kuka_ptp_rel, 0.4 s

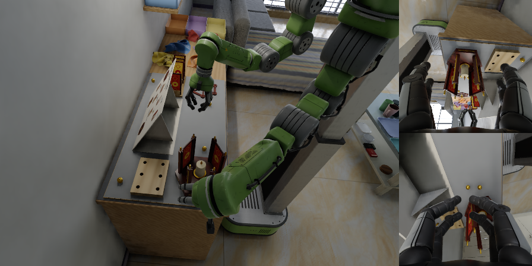R joints -30 -15 74 56 128 141 -8, 455 34 1049, 7 9 -99, -96 26 -4, 14, tips 19 -15 146, 18 15 146, -18 15 147, -18 -15 146. L joints 46 -2 78 24 133 157 -106, 417 426 1031, 2 -45 -89, 100 4 1, 126, tips 18 74 147, 18 -74 147, -18 -74 147, -18 74 147. Torso joints 834. Base. Camera 475 736 1645, -4 -68 -74, -100 -3 8

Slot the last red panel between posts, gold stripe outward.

R: PTP_REL {A1 7.78, A2 -7.62, A3 -0.42, A4 10.69, A5 1.20, A6 -1.24, A7 7.30}
R: GRIP(13.2)
L: PTP_REL {A1 1.08, A2 -0.62, A3 0.26, A4 0.07, A5 0.16, A6 0.56, A7 0.43}
